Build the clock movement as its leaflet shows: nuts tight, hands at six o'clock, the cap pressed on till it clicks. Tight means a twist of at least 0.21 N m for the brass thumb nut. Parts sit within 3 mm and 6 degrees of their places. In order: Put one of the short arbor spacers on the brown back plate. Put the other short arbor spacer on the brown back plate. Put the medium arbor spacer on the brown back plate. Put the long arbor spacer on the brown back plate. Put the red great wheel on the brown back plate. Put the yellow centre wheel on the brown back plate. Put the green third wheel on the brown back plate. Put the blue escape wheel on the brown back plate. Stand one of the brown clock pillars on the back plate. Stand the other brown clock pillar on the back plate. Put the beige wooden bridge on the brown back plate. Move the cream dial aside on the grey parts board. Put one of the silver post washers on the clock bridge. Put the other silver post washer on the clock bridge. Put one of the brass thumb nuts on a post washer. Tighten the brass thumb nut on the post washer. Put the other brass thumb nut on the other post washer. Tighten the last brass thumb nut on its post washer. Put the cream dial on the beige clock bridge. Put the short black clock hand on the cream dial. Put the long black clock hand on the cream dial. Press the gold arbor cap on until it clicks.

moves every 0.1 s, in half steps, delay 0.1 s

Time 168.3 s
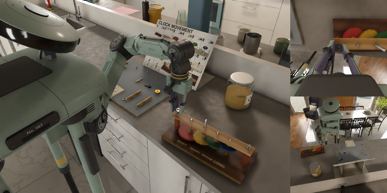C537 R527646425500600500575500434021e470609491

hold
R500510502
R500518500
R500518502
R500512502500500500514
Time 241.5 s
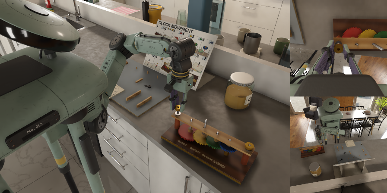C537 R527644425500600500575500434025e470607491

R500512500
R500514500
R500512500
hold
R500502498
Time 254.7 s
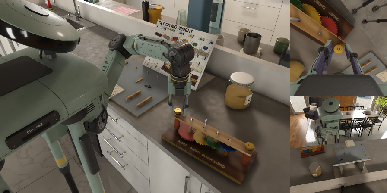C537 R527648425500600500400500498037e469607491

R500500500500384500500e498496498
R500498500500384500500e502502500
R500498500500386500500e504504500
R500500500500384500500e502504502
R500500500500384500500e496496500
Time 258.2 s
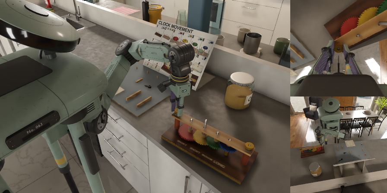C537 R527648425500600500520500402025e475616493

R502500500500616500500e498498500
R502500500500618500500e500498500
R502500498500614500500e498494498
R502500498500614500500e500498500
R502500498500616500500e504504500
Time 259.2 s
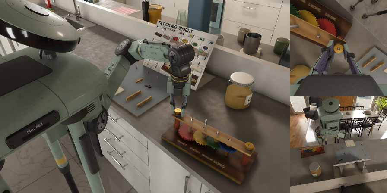C537 R527648425500600501406500535025e475616493

R500500496500616500500e500498500
R500500496500618500500e496494500
R500500498500618500500e500500500
R500500498500618502500e500500500
R500500498500616502500e500498500
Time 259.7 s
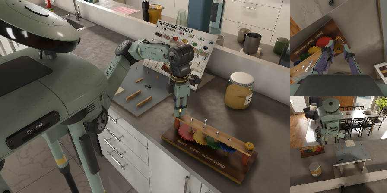C537 R527648425501600500486500599025e475616493

R500500498500614500500e508510500
R500500498500598500500
R500500498500552500500e516522500
hold
R500500498500502500500
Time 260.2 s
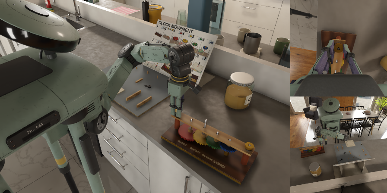C537 R527649425501600500558500581025e477620493

hold
hold
R500500498498498500512
hold
R500500500500500500500
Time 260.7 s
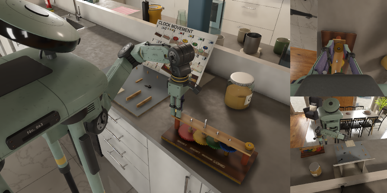C537 R527649425500600499559500581030e477620493

hold
R500500500500482500500
R500500500500438500500e476464498
R500500500500402500500
R500498500500388500500e458436490
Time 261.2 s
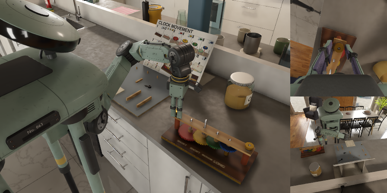C537 R527649425501600500532500595037e476617493

R500500500500388500500e470454490
R502500502500384500500e480472494
R502500502498386500500e494494500
R500500502500386500500e502506502
R500500500500384500500e504506502
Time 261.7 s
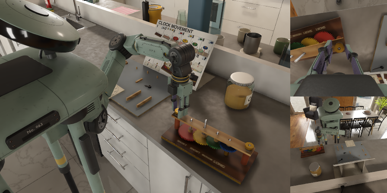C537 R527649425500600500435500576037e469607491

R500500500500384500500e496494498
R500500500500386500500e496496500
R498502500500388500500e502506502
R500502500500386500500e504506502
R500500500500386500500e502504502
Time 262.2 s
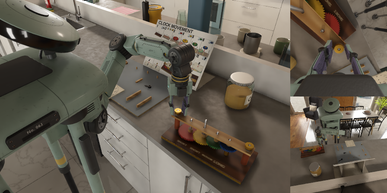C537 R527649425500600500402500480037e469608491

R500498498500386500500e498496498
R500498498500386500500e498498500
R500500500500384500500e500500500
R500500500500386500500e502504502
R500500500500386500500e498498500
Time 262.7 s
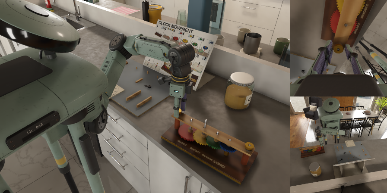C537 R527649425500600500468500405037e469608491

R500500500498384500500e498498500
R500500500498388500500e502506502
R500500500500386500500e502504502
R498500500500388500500e496494498
R498500500500384500500e496496500
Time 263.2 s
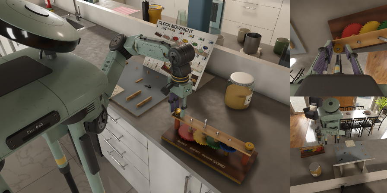C537 R527649425500600500567500426037e469608491

R498500500500388500500e502504502
R502500500498386500500e492488496
R502500500500404500500e488482494
R500498500500444500500
hold
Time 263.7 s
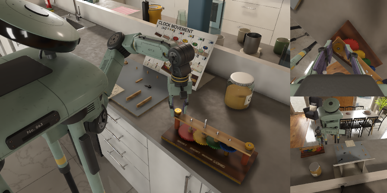C537 R527649425500600500599500511037e467605490

hold
hold
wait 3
R498502500
hold
hold
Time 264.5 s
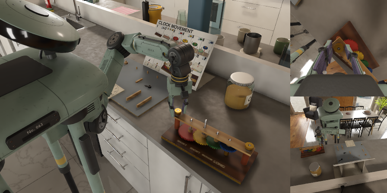C537 R527649425500600500599500513037e467605490

hold
R500500500500500500485
hold
hold
hold
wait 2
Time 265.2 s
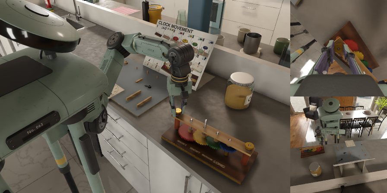C537 R527649425500600500599500513026e467605491

R500500500500516500500
R500500500500560500500
R500500500500598500500
R500500500500614500500
R500500500500612500500e524534504
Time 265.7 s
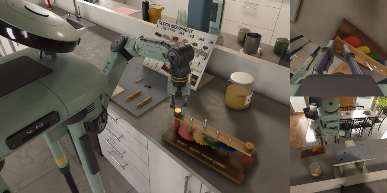C537 R527649425500600500596500473025e471612492

R500500500500614500500e502502500
R500500500500614500500e498496500
R500500500500616500500e502502500
R500500500500614500500e500498498
R500500500500614500500e502500498
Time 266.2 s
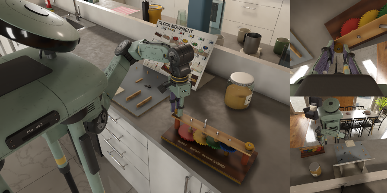C537 R527649425500600500526500403025e474616493

R500500498500616500500e504504500
R500500498500616500500e504500498
R500500498500614500500e498490496
R502500498500616500500e498492498
R502500498500616500500e504502498
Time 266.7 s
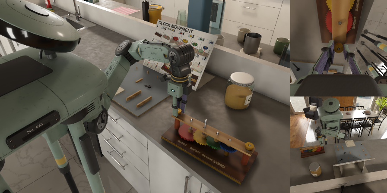C537 R527649425500600500429500429025e474616493

R502500498500614500500e504502498
R502500498500612498500e500500500
R502500498500614498500e504504500
R500500498500614500500e504504500
R500500498500614500500e498498500
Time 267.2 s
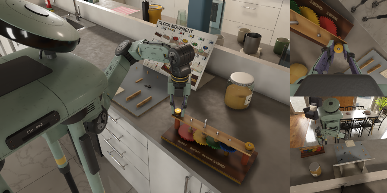C537 R527649425500600500404500528025e475617493

R500500498500616500500e494492500
R500500498500614500500e498498500
R500500498500614500500e502502500
R500500498500616500500e498498500
R498500498500612500500e506510502
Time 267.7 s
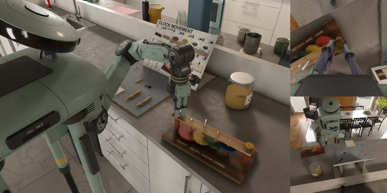C537 R527649425500600500477500597025e475616493

R498500500500614500500e506510502
R498500500500598500500e508514502
R498500500500554500500
R498500500500518500500
hold
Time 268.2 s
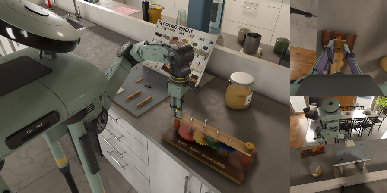C537 R527649425501600500558500581025e476619493

hold
R498500500500500500512
hold
hold
hold
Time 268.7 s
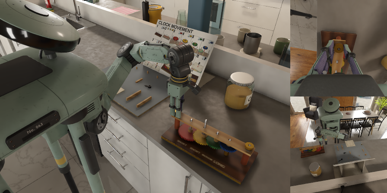C537 R527649425501600500559500581032e476619493

R502500500500482500500
R502500500500438500500e478466496
R500500500500402500500e462444494
R500500502500390500500e458438490
R500500502498388500500e474464494
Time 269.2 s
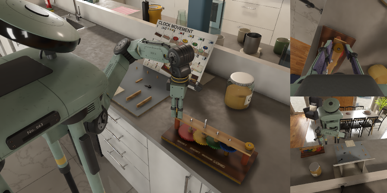C537 R527649425501600500522500597037e472613492

R500498500498386500500e490488498
R500498500500388500500e500500500
R500498500500386500500e500498498
R500500500500384500500e500500500
R500500500500388500500e504506502
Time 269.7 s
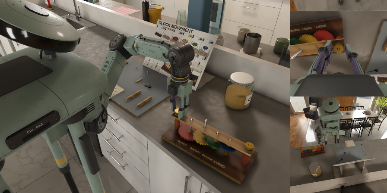C537 R527649425500600500427500568037e469608491

R500500500500388500500e502502500
R500500500500386500500e496494498
R500500500500386500500e498496498
R500500498500386500500e506506502
R500500498500386500500e502502500
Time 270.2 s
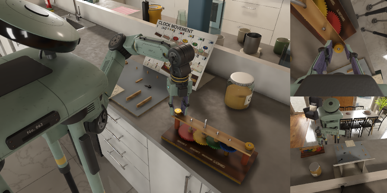C537 R527649425500600501404500471037e469607491

R500500500500384500500e498498500
R500500502500384500500e498502502
R500500502498386500500e502508504
R500500500498386500500e496498500
R498500500500384500500e496496500
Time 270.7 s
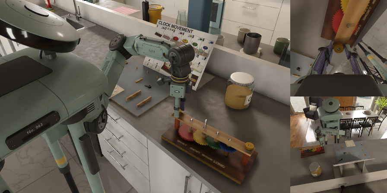C537 R527649425500600500477500403037e469608491

R498500498500388500500e500500500
R500500498500386500500e504504500
R500500500500386500500e504504500
R500500500500386500500e498498500
R500500500500384500500e498496500
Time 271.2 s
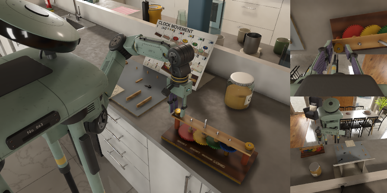C537 R527649425500600500573500432037e469608491

R500500500500388500500e500500500
R500500500498404500500e496496498
R500500500498448500500
R500500500500482500500
hold
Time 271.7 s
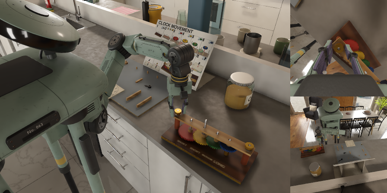C537 R527649425500600499599500512037e468607491

hold
R500500500500502500463
hold
R500500500500500500500
hold
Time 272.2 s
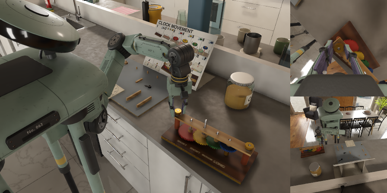C537 R527649425500600500599500512031e468607491

hold
hold
hold
hold
R500500500500518500500
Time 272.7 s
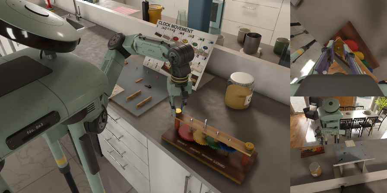C537 R527649425500600500599500513025e468606491

R500500500500562500500
R500500498500598500500
R500500500500614500500e532546508
R500500500500618500500e520528504
R500500500500618500500e506508500
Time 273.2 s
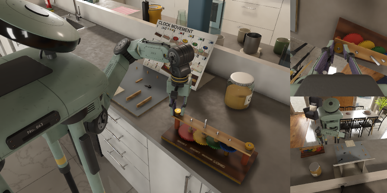C537 R527649425500600500588500453025e474615493

R500500498500618500500e502500498
R500500498500616500500e498494498
R500500498500616500500e502500500
R500500498500618500500e502500500
R500500498500618500500e500496498
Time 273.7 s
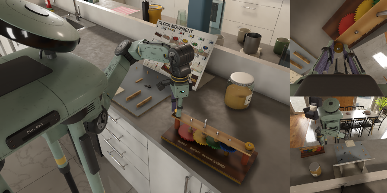C537 R527649425500600500501500400025e474616493

R500500498500616500500e498494498
R502500498500606500500e500500500
R502500498500586500500e502500500
R502500498500570500500e498496500
R502500498500564500500e502502500
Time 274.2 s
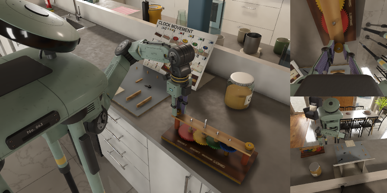C537 R527649425500600500417500444025e475616493

R502500498500562500500e498494498
R502500498500560500500e500498500
R500500498500562500500
R500500498500562500500e502502500
R500500498500562500500e498496500
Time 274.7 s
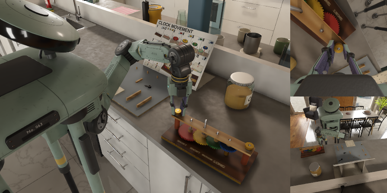C537 R527649425500600500400500498025e475617493

R500500498500562500500e500500500
R500500498500562500500e498498500
R500500498500560500500e502502500
R502500498500560500500e498496500
R502500500500562500500e500500500
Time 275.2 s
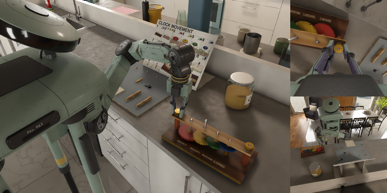C537 R527649425500600500415500552025e475617493

R502500500500554500500
R502500500500530500500
hold
hold
hold
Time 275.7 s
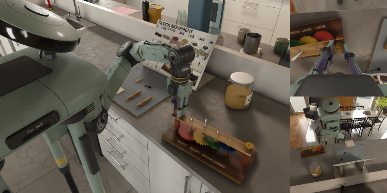C537 R527649425500600500438500579025e476618493

hold
R502500500500526500500e486482500
R502500500500550500500e492488500
R502500498500560500500e496494500
R500500498500562500500e498496500
R500500498500562500500
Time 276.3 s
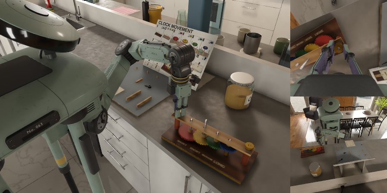C537 R527649425500600500466500594025e475616493

R500500498500562500500e506510502
R500500498498548500500e494494500
R502500498498530498500
R502500498500522498500e500502500
R500500496500522500500
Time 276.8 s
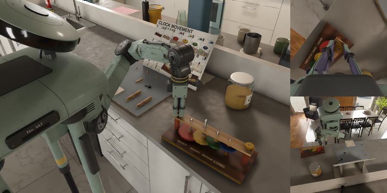C537 R527649425501600500507500600025e474616493

R500500496500522500500
R500500496500524500500
R500500496500538500500e500498500
R498500496498548500500e492490500
R498500498498534500500
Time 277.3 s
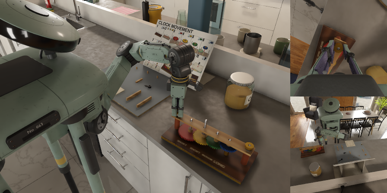C537 R527649425501600500533500594025e476618493

R498500498500514500500
hold
hold
hold
R498500500500502502515
R498500500500502502513
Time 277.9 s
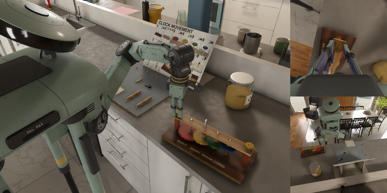C537 R527649425501600500542500591025e475617493

hold
hold
R500500500
hold
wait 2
R498480502500494500480
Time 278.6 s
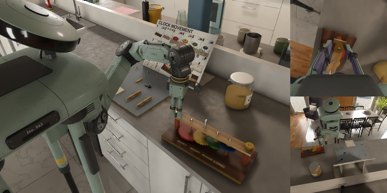C537 R527649425500600500542500591038e475617493

R494456510500482500500e482470496
R482440538500462500500e450460504
R467440572500444500500e418464515
R457470602500432500500e394488529
R455510612500432500500e388510533
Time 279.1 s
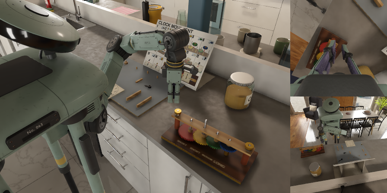C537 R522637436501600499511500599018e465611494

R459536606500434502500e394522529
R465544592500440502500e408522519
R475536564502458500500
R482524538502474500500
R490512518
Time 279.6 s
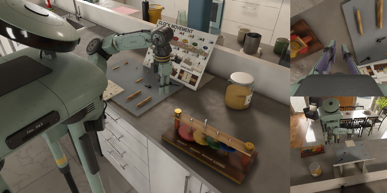C537 R513646459501600500462501592018e440615501

hold
hold
hold
B498499501
R500500500500498500500 B491496503
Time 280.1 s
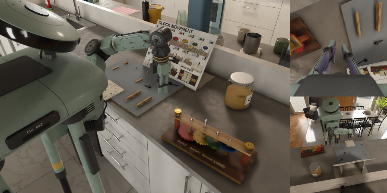C537 R512647460500600500459500591018e437616501

B482491505
B472487508
B464483510
B456478513
B450475514
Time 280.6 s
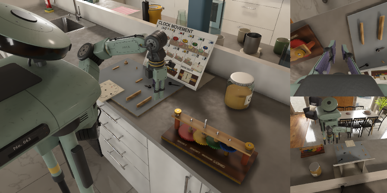C537 R506647449500600500455501590018e431616490

B444472516
B440471517
B439470518
B438469519
B440470518
